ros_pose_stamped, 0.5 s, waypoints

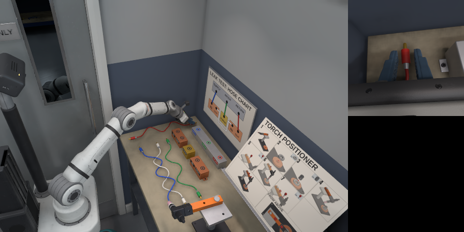R 809 418 872, 73 7 -68, 9 -100 0, 26. Camera 260 -825 1975, 25 74 -62, 95 -30 4
pose: {position: {x: 0.8089, y: 0.4183, z: 0.8718}, orientation: {x: -0.915, y: -0.044, z: -0.401, w: 0.018}}
gripper: {position: 0.0259}

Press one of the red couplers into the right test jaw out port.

pose: {position: {x: 0.8134, y: 0.4197, z: 0.8563}, orientation: {x: -0.914, y: -0.044, z: -0.403, w: 0.018}}
